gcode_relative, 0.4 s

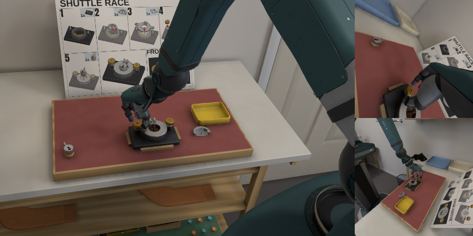R 614 41 78, 3 -13 -99, 97 23 0, 21, tips 15 22 124, 15 72 125, 6 43 74. Base. Camera -46 398 689, 63 -47 -62, -53 -84 9

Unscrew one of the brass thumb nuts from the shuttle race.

G91 G1 X0.2 Y-1.7 Z0.0 A13.7 B2.7 C-19.3 S20.5
